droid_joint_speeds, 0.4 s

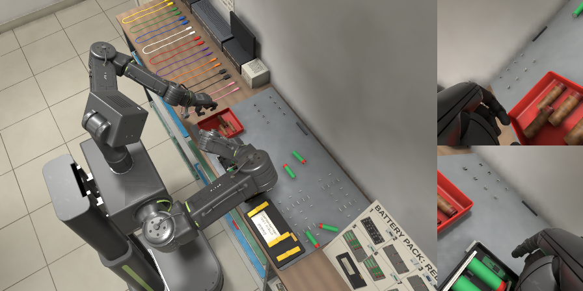R joints 100 2 -121 110 52 -74 121, 436 65 74, 1 0 -100, 100 0 1, 56, tips 13 -7 104, 13 86 105, 5 36 62, -9 34 55, -18 33 50. L joints 99 81 -123 136 30 -51 73, 430 272 101, 10 -1 -99, -99 10 -10, 13, tips 14 -21 90, 14 -57 92, 5 -36 62, -9 -34 55, -18 -32 50. Torso joints 707. Base. Camera 103 -617 1370, 19 49 -85, 88 -47 -7

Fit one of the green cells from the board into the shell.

[-0.09, 0.41, 0.02, -0.42, -0.05, 0.49, -0.75, 0.63, 0.000, 0.034, -0.034, -0.001, -0.036, -0.033, 0.000, 0.000, 0.000, 0.000, 0.000, 0.000, 0.000, 0.000, 0.000, -0.01, 0.00, 0.00, 0.00, -0.01, 0.01, 0.01, 0.85, 0.000, 0.000, 0.000, 0.000, 0.000, 0.000, 0.000, 0.000, 0.000, 0.000, 0.000, 0.000, 0.000, 0.000, 0.000, 0.003, 0.000, 0.000, 0.000]
